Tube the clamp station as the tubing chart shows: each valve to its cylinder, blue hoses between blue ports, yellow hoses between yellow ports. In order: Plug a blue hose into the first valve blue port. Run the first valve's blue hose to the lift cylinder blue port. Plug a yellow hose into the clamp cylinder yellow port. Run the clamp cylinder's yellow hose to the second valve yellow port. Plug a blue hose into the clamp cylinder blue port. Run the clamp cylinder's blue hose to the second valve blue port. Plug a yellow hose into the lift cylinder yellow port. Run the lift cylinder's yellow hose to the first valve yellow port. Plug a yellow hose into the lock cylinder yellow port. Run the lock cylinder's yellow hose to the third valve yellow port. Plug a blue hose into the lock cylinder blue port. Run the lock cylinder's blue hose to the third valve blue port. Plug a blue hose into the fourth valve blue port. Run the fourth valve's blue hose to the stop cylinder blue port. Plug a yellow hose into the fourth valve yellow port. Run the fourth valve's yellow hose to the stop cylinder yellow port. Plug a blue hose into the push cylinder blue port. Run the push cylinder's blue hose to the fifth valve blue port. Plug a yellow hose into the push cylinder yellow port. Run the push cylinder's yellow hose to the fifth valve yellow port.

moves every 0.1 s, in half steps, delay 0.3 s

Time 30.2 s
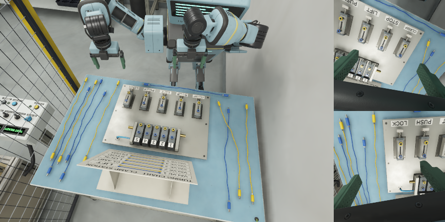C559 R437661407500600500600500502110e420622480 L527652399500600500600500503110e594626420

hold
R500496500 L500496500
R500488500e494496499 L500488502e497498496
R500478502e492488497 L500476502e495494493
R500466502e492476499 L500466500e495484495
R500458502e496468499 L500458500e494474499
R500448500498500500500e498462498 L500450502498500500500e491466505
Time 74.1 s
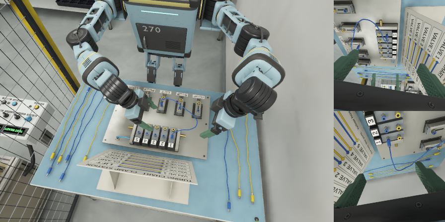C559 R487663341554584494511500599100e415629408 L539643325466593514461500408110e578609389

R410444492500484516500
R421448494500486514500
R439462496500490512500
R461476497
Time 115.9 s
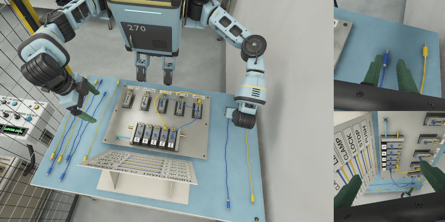C559 R437643341537593504490500600110e397612411 L593713383511571570599500485028e595636410

L500552530
L501550522
L501538510498500500500
L500524502
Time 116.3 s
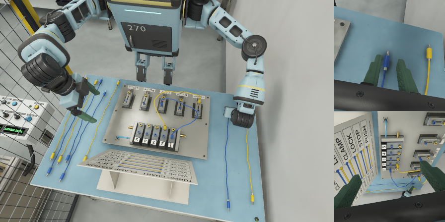C559 R437643341537593504490500600110e397612410 L593718386511570570599500485028e596637411

L500514500
hold
hold
hold
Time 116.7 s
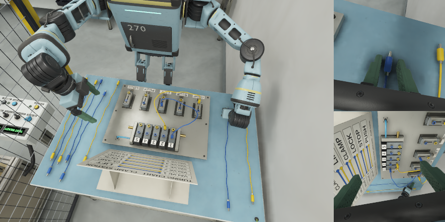C559 R437643341537593504490500600110e397612410 L593726389511571570599499486028e596641412

hold
L500506500500500500472
hold
hold
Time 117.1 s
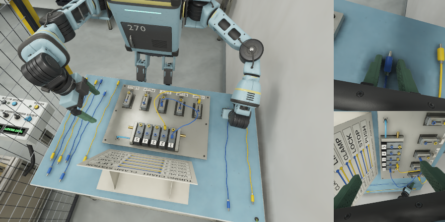C559 R437644341537593504490500600110e397612410 L593726389511571570599499486028e595641411

hold
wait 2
L500500502
L500492502498500500500
L498474502496502501500
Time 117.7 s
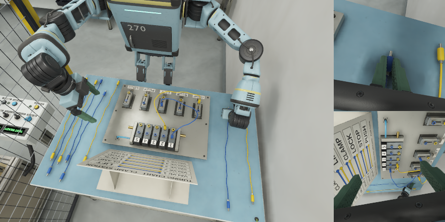C559 R437644341537593504490500600110e397612410 L593726389511570570599499486011e595641411

L496456501492506503500
L494448503486514504500e534454528
L493448505482520504500
L489448508478524505500
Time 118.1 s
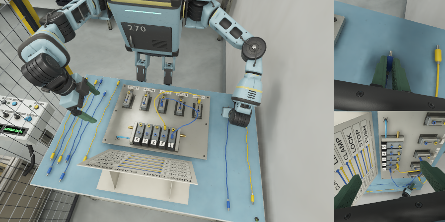C559 R437643341537593504490500600110e397612410 L593723389511572568599499484011e597639413

L487452510477526507500
L485450510475526509500
L483452512477526509500
L484454514477526511500
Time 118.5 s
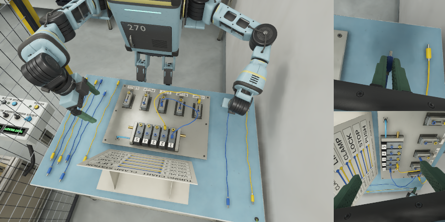C559 R437644341537593504490500600110e397612411 L591712391518582555595500469011e606630420

L482454515478526513500
L480454515478526513500
L480456515479526513500
L478458515480526515500
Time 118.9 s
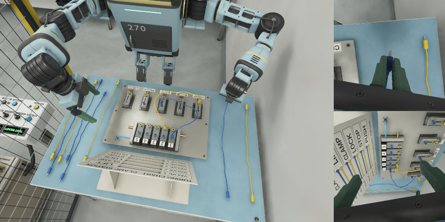C559 R437643341537593504490500600110e397612411 L587701393520591535587500451011e614626433

L474460514482526516500
L471462508482526518500
L468466504482526518500
L466472498483526520500
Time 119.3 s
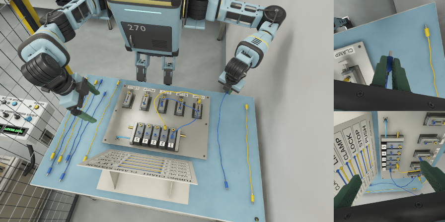C559 R437643341537593504490500600110e397612411 L582692396515598516576500435011e620625446

L463478495484526520500
L462482489485526522500
L462486485485526522500
L461492483487526522500
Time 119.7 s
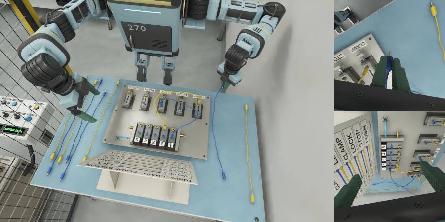C559 R437643341537593504490500600110e397612411 L575685397502600502562500421011e622626455

L463496481487526524500
L465500480489526526500
L467502478491526525500
L465502478491526523500
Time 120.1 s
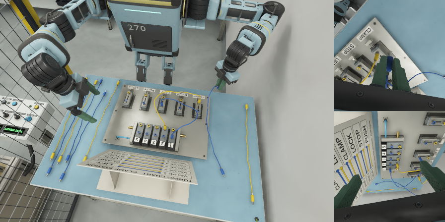C559 R437643341537593504490500600110e397612411 L566683394485599493545500411011e623626457

L467502476491526525500
L467504478493526527500
L467508478495526527500
L469510478495526525500
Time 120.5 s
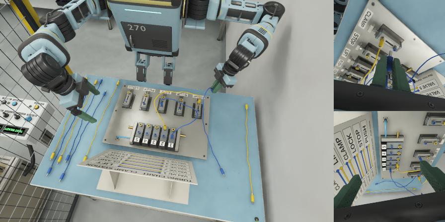C559 R437643341537593504490500600110e397612411 L559683389466594491527500404011e622626457

L471514478497526527500
L471518480499526526500
L475526479499526526500
L480534483499524524500e483496450
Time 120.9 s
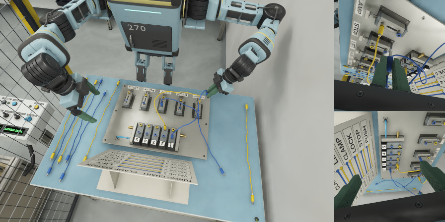C559 R437643341537593504490500600110e397612411 L552685384447585497508501400011e621626452

L484542486501520520500
L489546489500512512500
L493550495501506506500
L498536498
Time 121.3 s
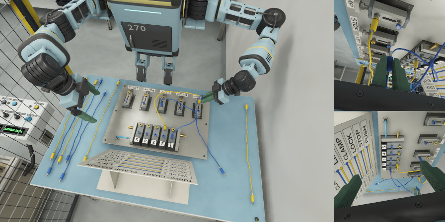C559 R437644341537593504490500600110e397612411 L547691380432573508489501401011e618626442

L498522500
L500510500
hold
hold
